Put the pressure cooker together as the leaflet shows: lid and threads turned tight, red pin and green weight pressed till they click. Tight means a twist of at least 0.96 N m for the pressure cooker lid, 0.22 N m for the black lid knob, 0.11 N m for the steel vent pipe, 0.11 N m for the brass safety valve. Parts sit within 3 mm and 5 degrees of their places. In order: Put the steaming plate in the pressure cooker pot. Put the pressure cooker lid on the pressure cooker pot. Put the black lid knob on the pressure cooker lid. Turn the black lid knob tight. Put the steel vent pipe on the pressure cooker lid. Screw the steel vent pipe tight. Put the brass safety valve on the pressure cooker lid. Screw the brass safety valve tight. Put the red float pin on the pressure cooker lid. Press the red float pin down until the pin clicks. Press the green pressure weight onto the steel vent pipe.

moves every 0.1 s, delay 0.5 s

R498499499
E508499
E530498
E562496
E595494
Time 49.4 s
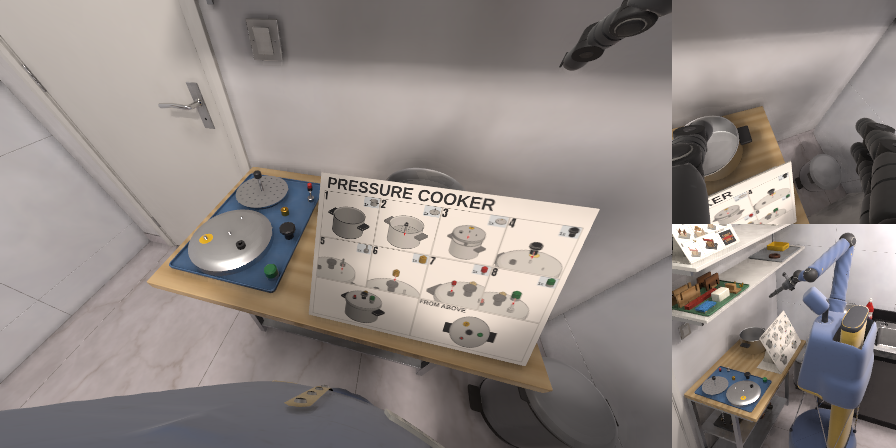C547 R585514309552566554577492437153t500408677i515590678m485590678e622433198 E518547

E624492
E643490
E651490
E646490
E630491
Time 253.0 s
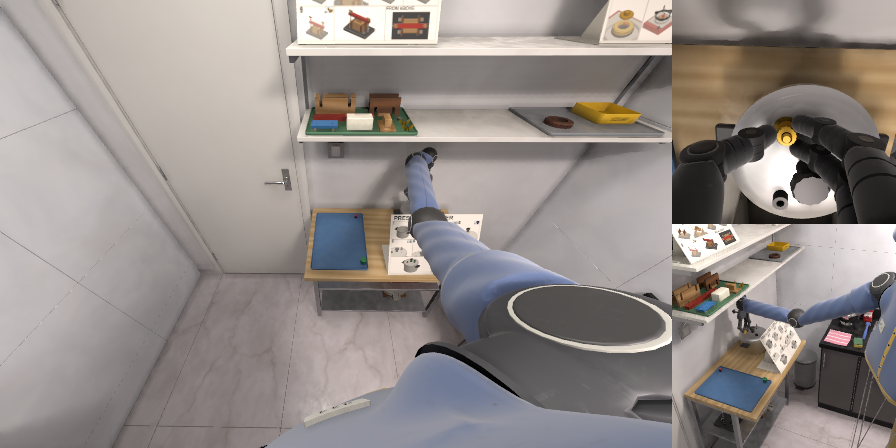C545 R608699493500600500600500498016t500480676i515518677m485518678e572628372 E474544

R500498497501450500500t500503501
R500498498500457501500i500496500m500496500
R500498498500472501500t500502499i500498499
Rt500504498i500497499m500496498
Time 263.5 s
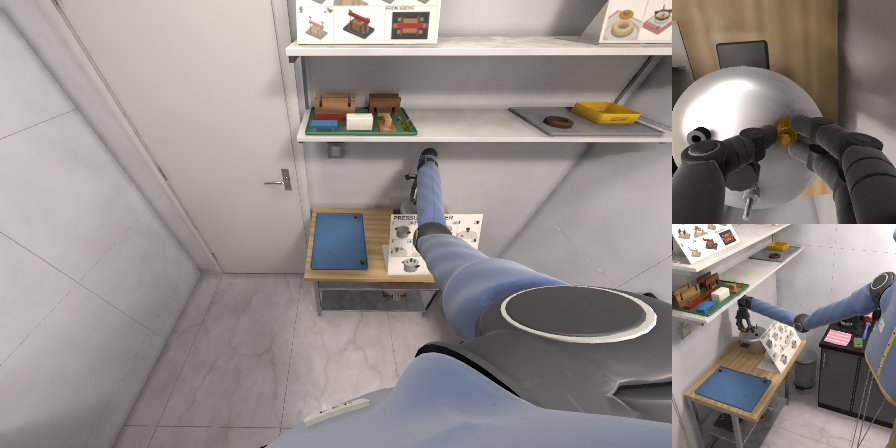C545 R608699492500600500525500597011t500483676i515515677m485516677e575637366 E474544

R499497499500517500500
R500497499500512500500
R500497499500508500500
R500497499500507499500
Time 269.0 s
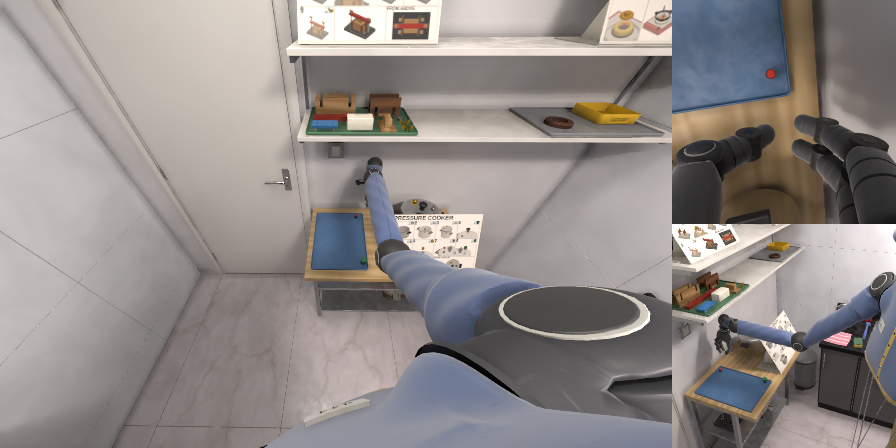C545 R542710499501599514516486598020t500478676i515520678m485520678e544648360 E474544

R491503498
hold
hold
hold
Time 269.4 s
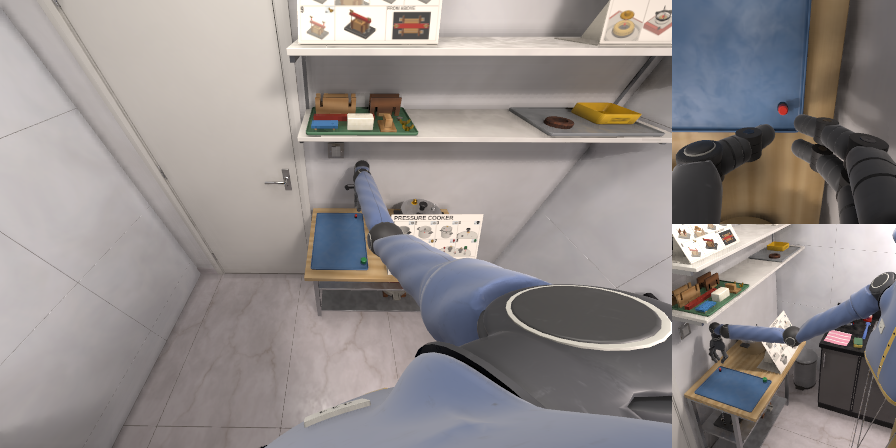C545 R529719500501600502502498600020t500478676i515520678m485520678e538635369 E474544

R499508498
R498517497
R499521497
R500519497
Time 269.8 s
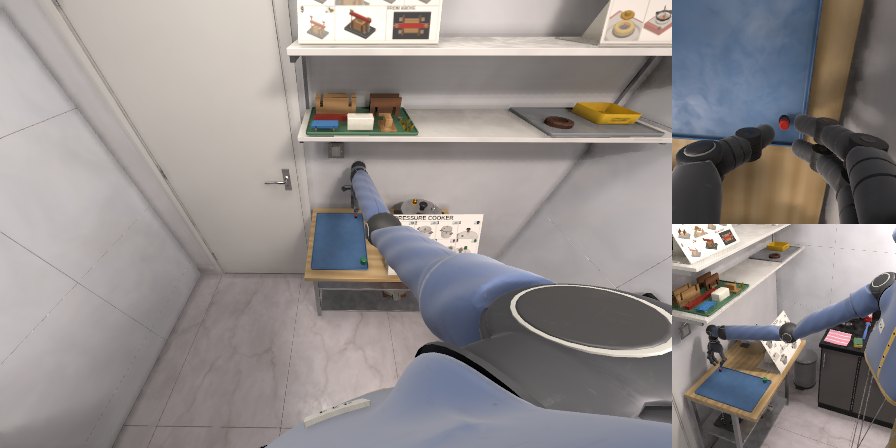C545 R527721500500600500499500600020t500478676i515520678m485520678e537633371 E474544

R500514497
R500509496
hold
R501498495
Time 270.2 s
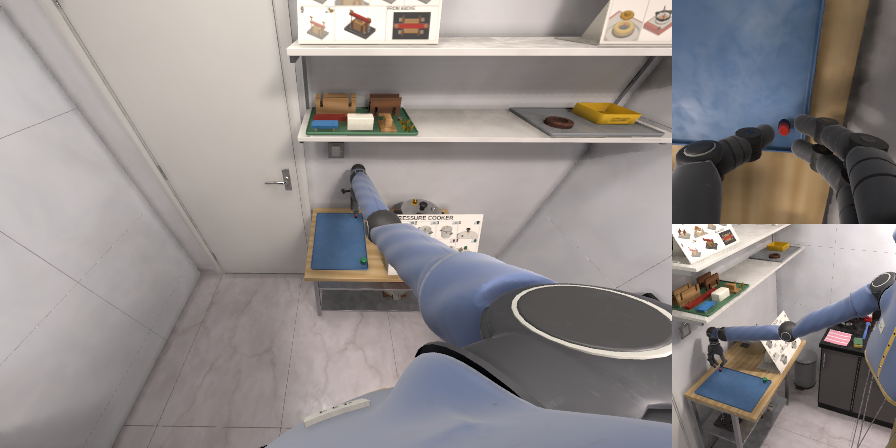C545 R527727500500600500499500600020t500478676i515520678m485520678e537629373 E474544

hold
hold
R500495494
hold
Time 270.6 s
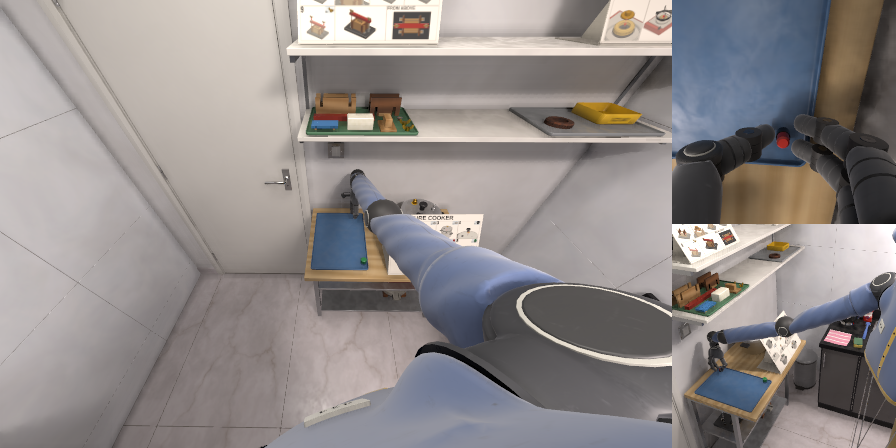C545 R527733501500600500499500600020t500478676i515520678m485520678e537623377 E474544

Rt500505500i500496500m500495500
hold
Rt500505500i500496500m500495500
Rt500505500i500495500m500495500
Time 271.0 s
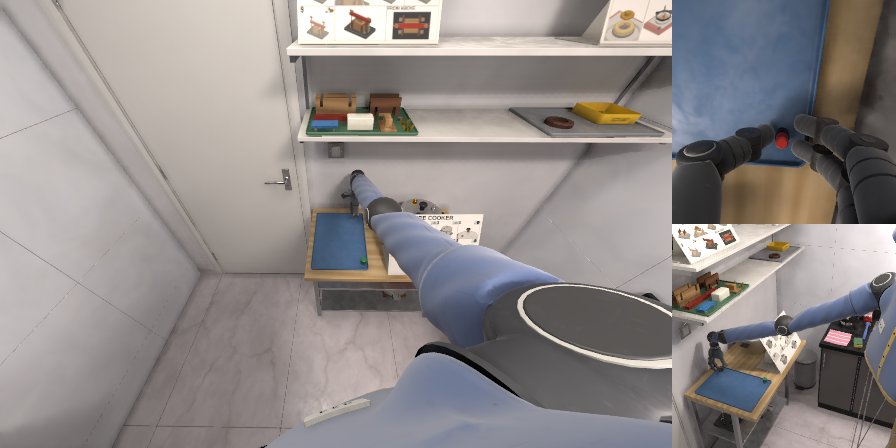C545 R527733501500600500499500600020t500478676i515520678m485520678e537622377 E474544

Rt500502500m500495500
Rt500499500i500495500m500499500
Ri500495500m500500499
Ri500495500
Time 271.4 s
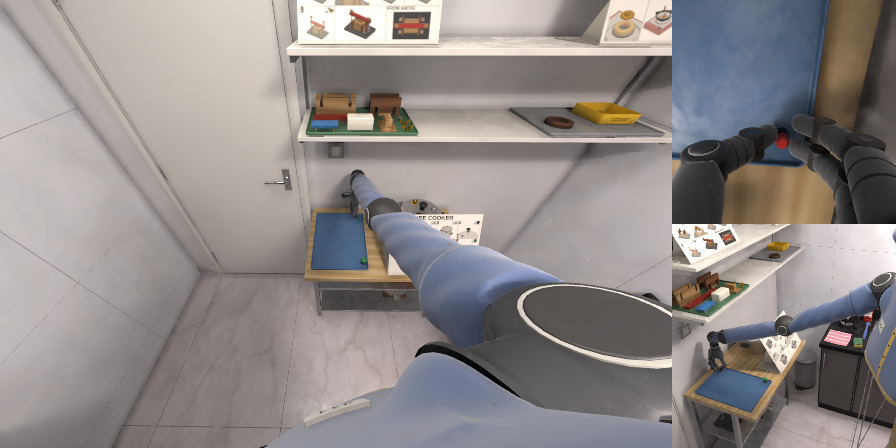C545 R527733501500600500499500600011t500483677i515517678m485516678e537622377 E474544

Ri500495500
Rt500503499i500499500m500497500
Rt500507497i500498498m500494498
Rt500511496i500496497m500491497
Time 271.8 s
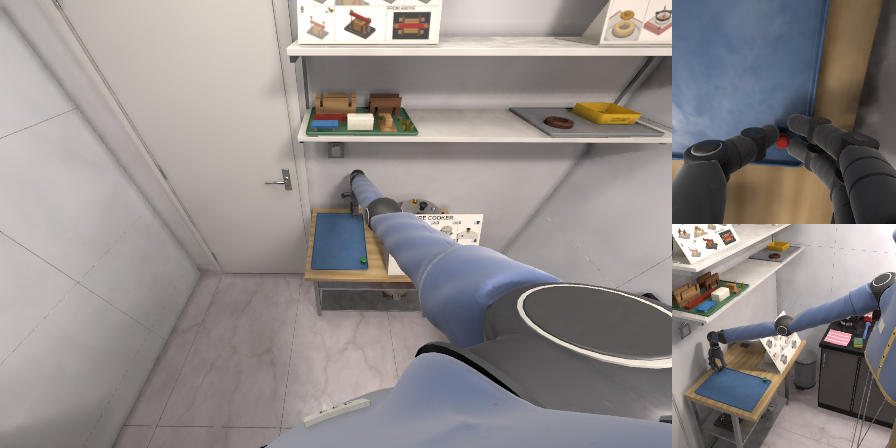C545 R527733501500600500499500600009t500482677i515512678m485515678e537622377 E474544

Rt500510496i500495497
Rm500491497
Rm500490496
hold
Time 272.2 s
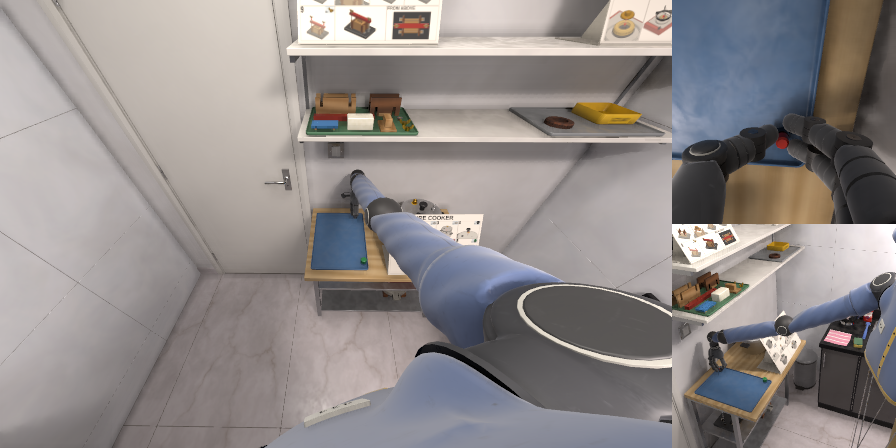C545 R527733501500600500499500600005t500483676i515508678m485514678e537622377 E474544

Rm500489496
hold
R500494494
R500486495
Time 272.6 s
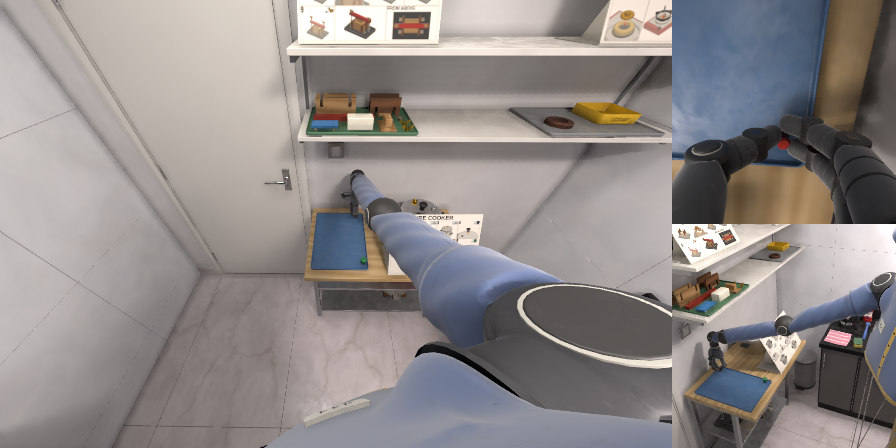C545 R527733501500600500499500600001t500486675i515504675m485515678e537622377 E474544

R500476494
R503466493
R506460492500501500500
R510466492500508500500
R514476490500517500500
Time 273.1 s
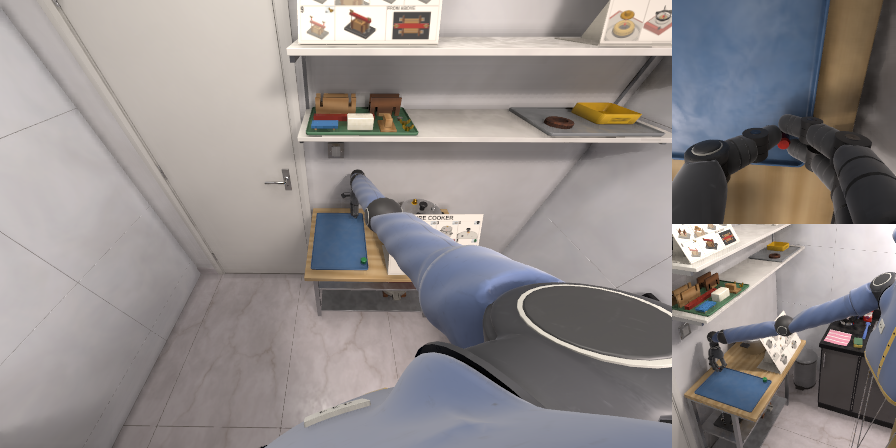C545 R527733501500600500499500600001t500486675i515503675m485514678e537625375 E474544

R522479486500525500500
R530476482500530499500
R537473479500533499500
R541472477500534500500
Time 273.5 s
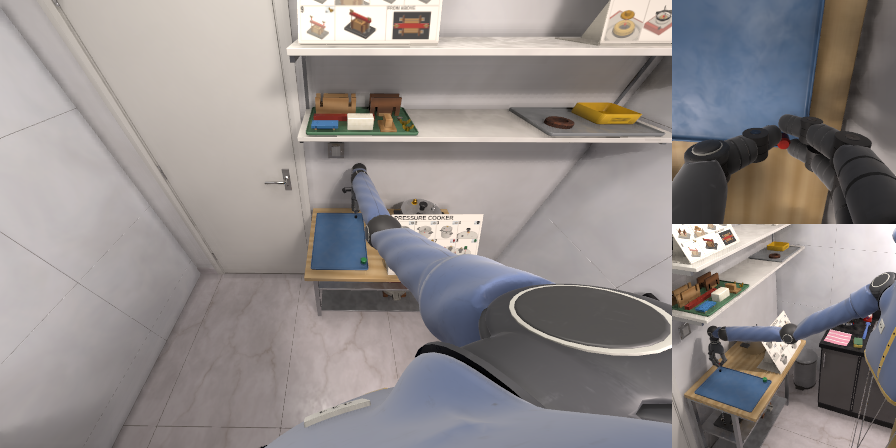C545 R529719499500600501501499600000t500486675i515503675m485514678e538637368 E474544

R544474477500534500500
R545477478500533499500
R542481479499534499500
R539484481499535499500t500507498m500488495
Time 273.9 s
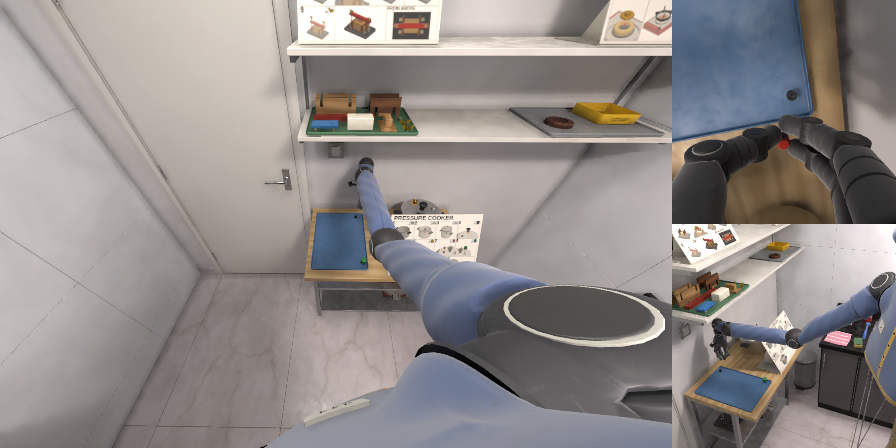C545 R539710493501600502538498592000t500486675i515503675m485514678e544646361 E474544

R538486482499536499500e531493503
R539487482499536499500
R542486481499536499500
R545486480499536499500
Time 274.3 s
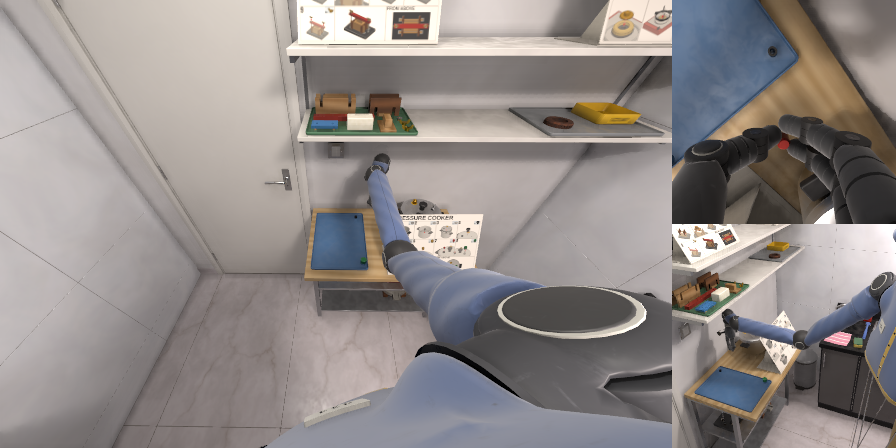C545 R557700484502600503577497564000t500486675i515503675m485514678e557652356 E474544

R546487480499535499500
R544486481499534499500e529496494
R541487481499532500500e518504490
R537488483499529500500e509508488
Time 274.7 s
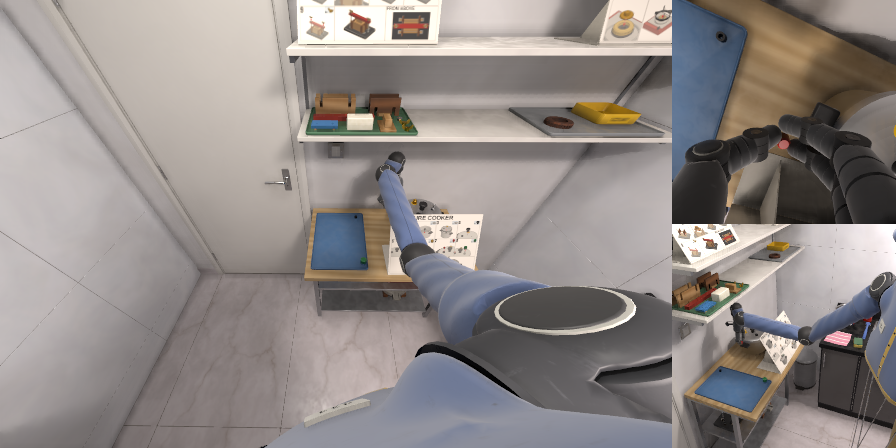C545 R573695477504600502598496518001t500486676i515503675m485514678e572651354 E474544

R529491486499523499500e503507491
R521493489500517499500e500505495
R512495493500510499500e498502499
R505497497500504500500
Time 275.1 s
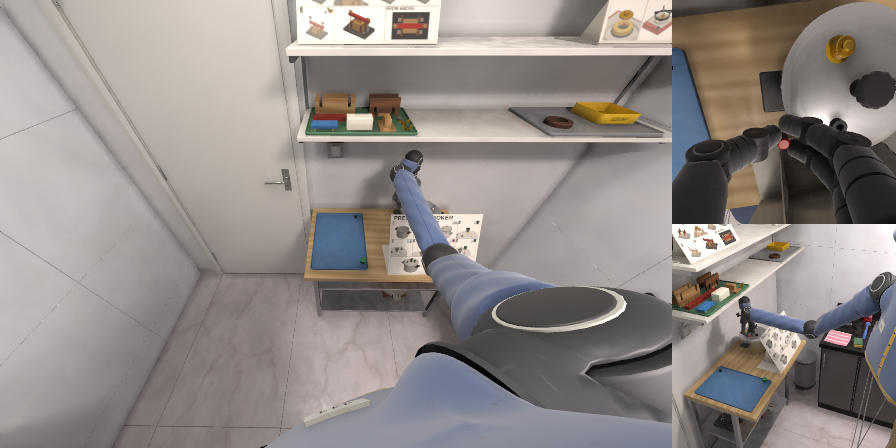C545 R592690470505600499595495468001t500486676i515503675m485514678e586651350 E474544

hold
R500498498500500499500
R500498498
hold
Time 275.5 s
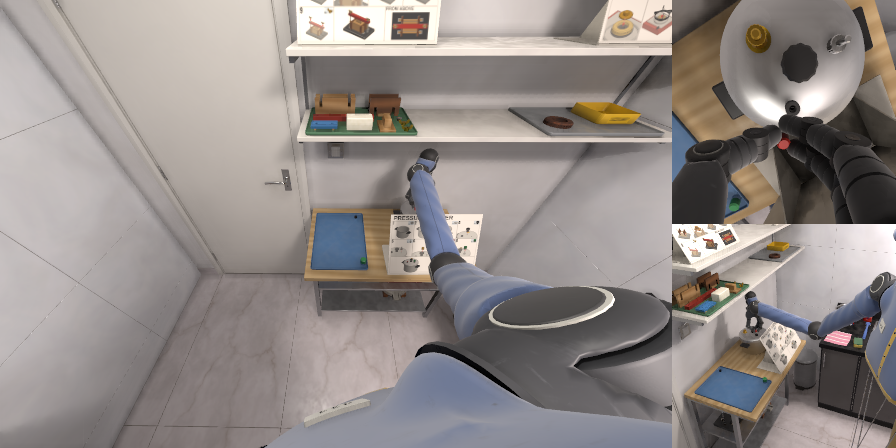C545 R603687465505600497580494441001t500486676i515503675m485514678e588655346 E474544

hold
hold
hold
R498498499
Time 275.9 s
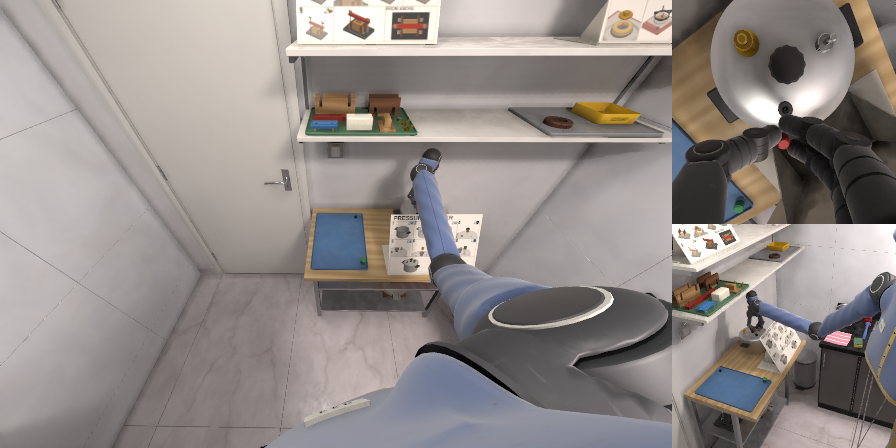C545 R604687464505600496579493439001t500486676i515503675m485514678e588655346 E474544

hold
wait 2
R506502504
R512506509500500501500
R513510510
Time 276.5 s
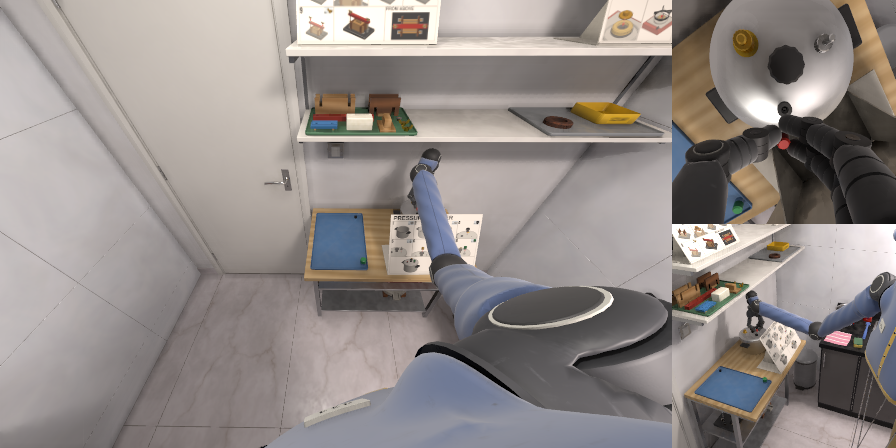C545 R603687465505600496579493439001t500486676i515503675m485514678e588655346 E474544

R509510507
R505510503
R501506499
R499503498
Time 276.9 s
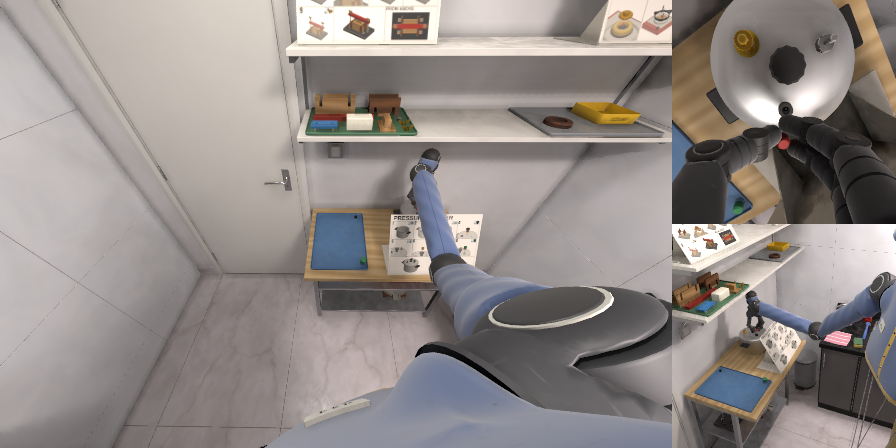C545 R605689466505600496579493439001t500486676i515503675m485514678e587653348 E474544

hold
hold
Rt500506498i500499500m500487495
hold
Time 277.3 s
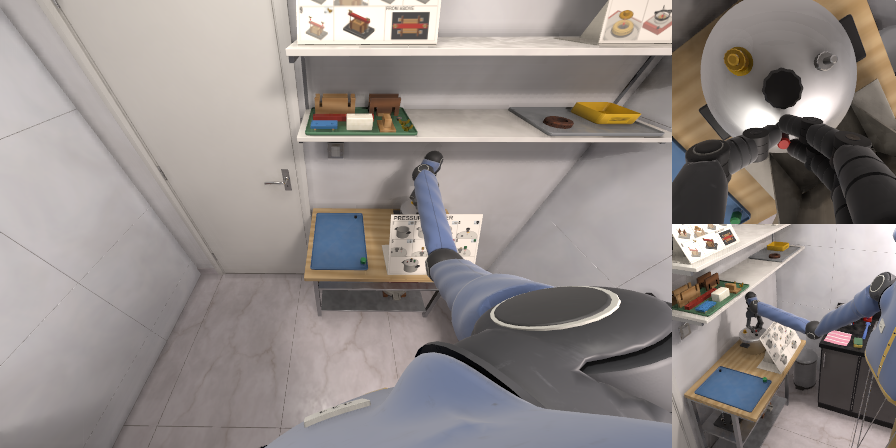C545 R609694469504600496579494440001t500486676i515503675m485514678e585653349 E474544

R500499498
R500501498
R500502498
R499502499
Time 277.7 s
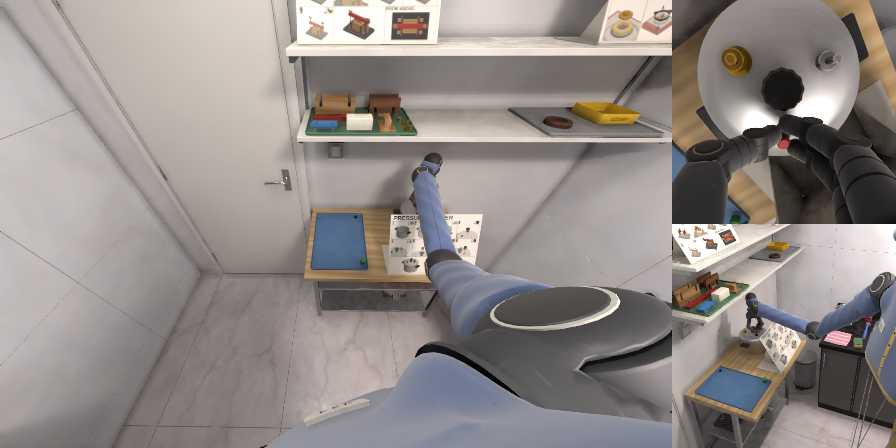C545 R608695469505600496579494440001t500486676i515503675m485514678e585653349 E474544

R499502499
R500503499
hold
hold
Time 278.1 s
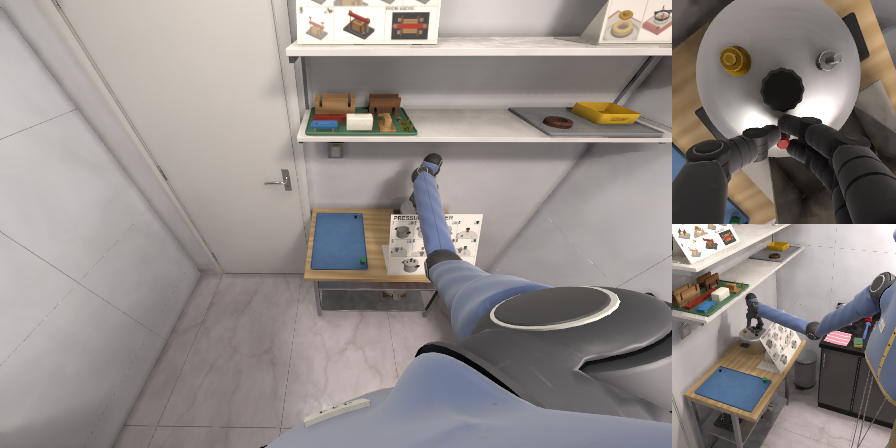C545 R609696469504600496579494440000t500485676i515502675m485513678e585653349 E474544

hold
R499501498
R499503498
R499505498
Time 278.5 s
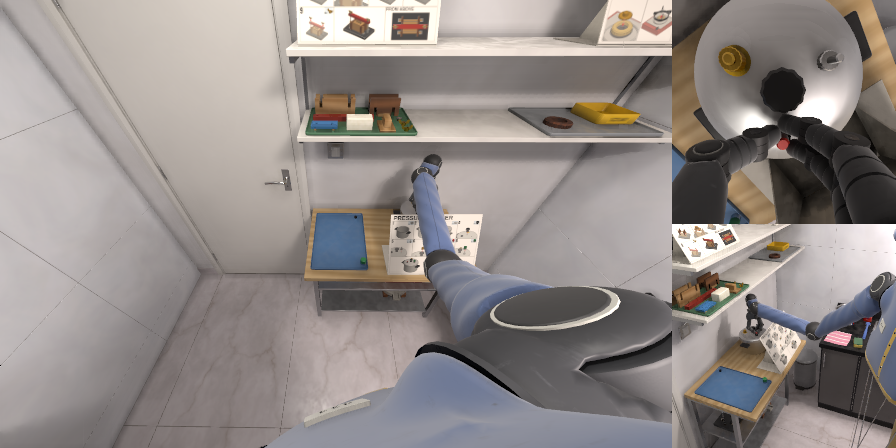C545 R609697469504600496579494440000t500485676i515502675m485513678e584653349 E474544

R500506499
R500507499
R499508498
R499507498
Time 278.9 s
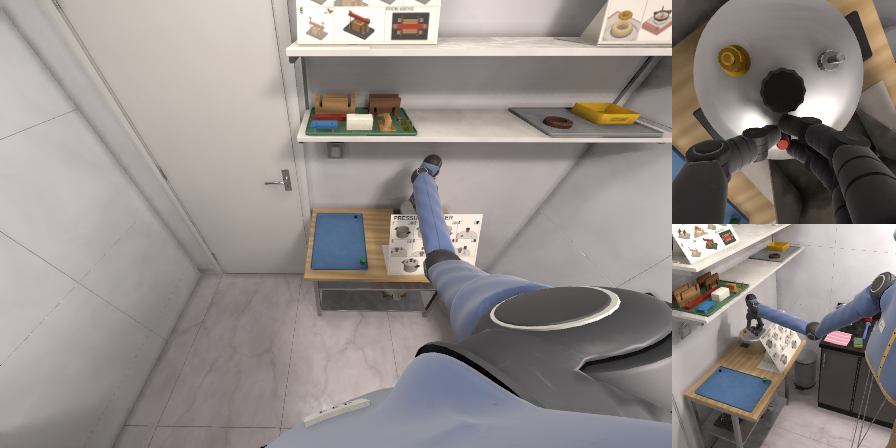C545 R609697469504600496579494440000t500485676i515502675m485513678e584653349 E474544

R499506498
Rt500508497m500489496
hold
hold
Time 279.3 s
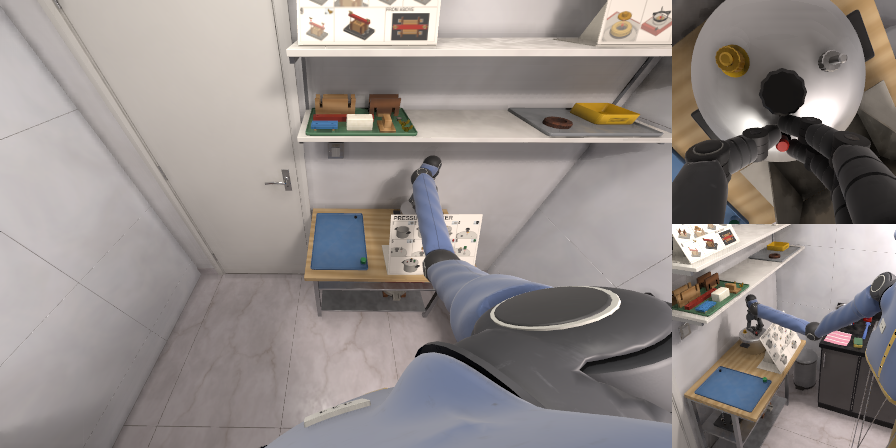C545 R609698470504600496579494440000t500485676i515502675m485513677e583653350 E474544

hold
R499506499
R500506499
Rt500509496m500491498
R501506500
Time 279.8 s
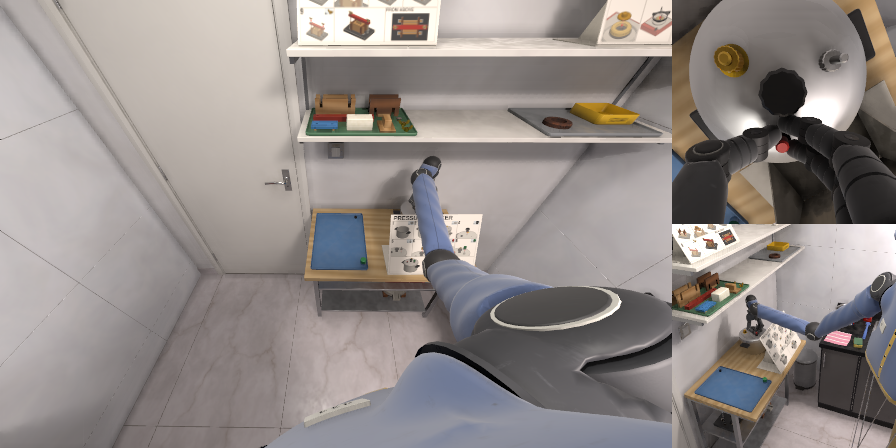C545 R609699470505600496579494440000t500486676i515502675m485513676e583653350 E474544

hold
R500506499
R499507498
R498507497
R498506496
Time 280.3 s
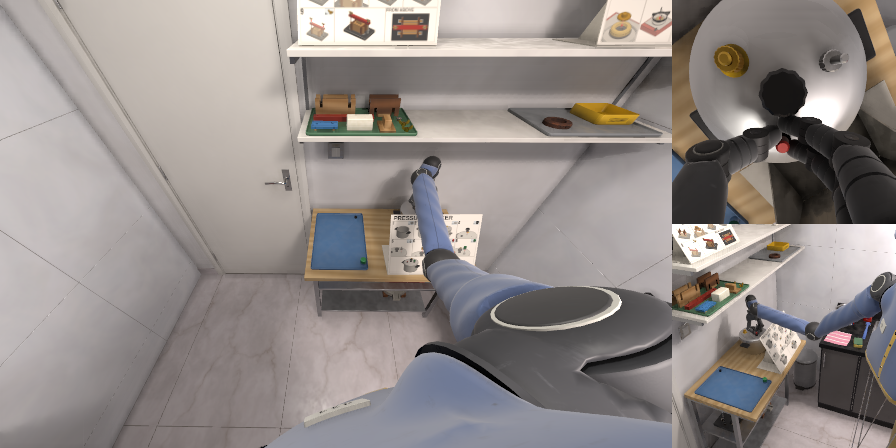C544 R609699470504600495579494440000t500486676i515502675m485514676e583653351 E474544

R497506496
hold
R498507496
hold
R499506497
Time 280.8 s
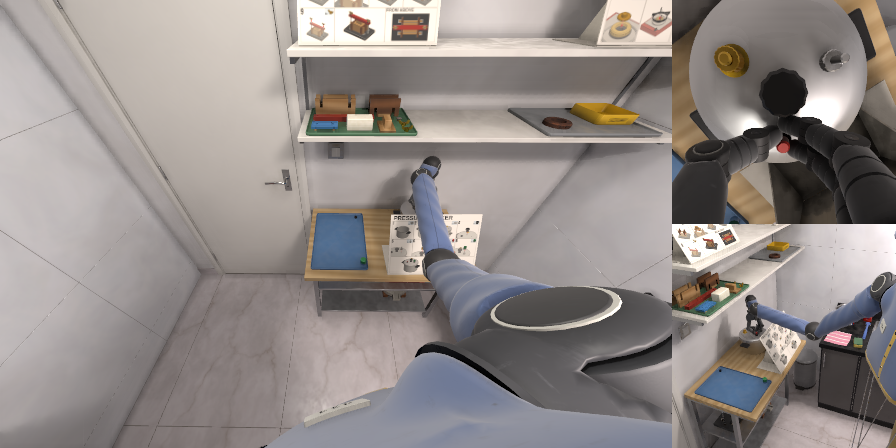C545 R609699470505600496579494440000t500487675i515502675m485514676e584653351 E474544

R500506498
hold
hold
R499503498
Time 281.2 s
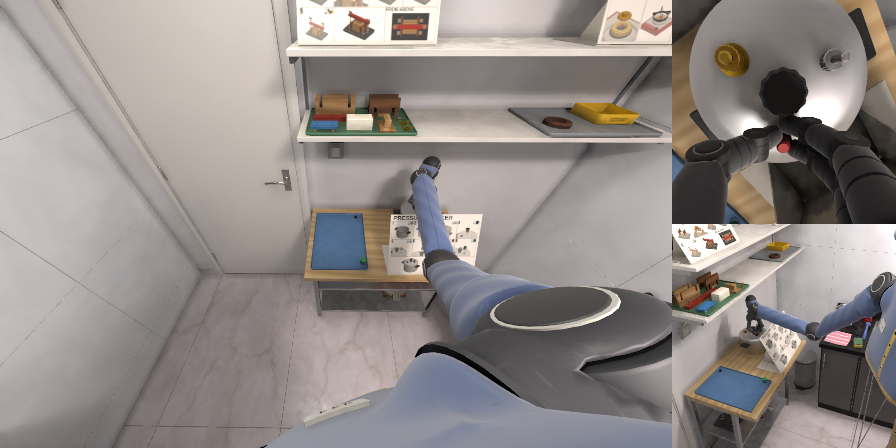C545 R609699470505600496579494440000t500487675i515502675m485514676e583654350 E474544

R499501498t500506498m500493499
R499500498t500502499m500497499
Rt500499500i500501500m500501500
Rt500498500i500502500m500502500
